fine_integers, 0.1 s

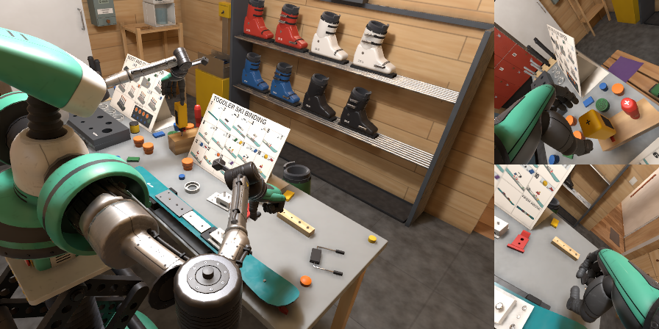R 430 -298 177, 2 0 -100, 100 1 2, 6, tips 17 32 107, 18 63 108, 6 44 74, -10 40 66, -21 39 59. L 636 383 246, 0 0 -100, -18 -98 0, 70, tips 15 -5 125, 21 -90 125, 4 -90 125, -12 -91 122, -28 -92 108. Base. Camera -129 -749 817, 61 57 -55, 70 -71 5
43026,-29782,17684,21998,22282,197,642,1734,3167,10677,1781,6252,10756,631,4366,7432,-972,4035,6566,-2102,3911,5946,63608,38311,24607,31260,-2821,58,7011,1534,-456,12461,2070,-8953,12537,393,-8980,12540,-1245,-9071,12174,-2756,-9208,10820,0,0,0

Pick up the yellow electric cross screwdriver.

43027,-29813,17676,22002,22281,200,575,1741,3232,10691,1762,6274,10742,626,4385,7452,-976,4034,6572,-2165,3886,5958,63633,38309,24568,31272,-2847,80,7201,1533,-363,12379,2071,-9061,12532,393,-9083,12539,-1252,-9126,12177,-2751,-9202,10843,2,3,-1
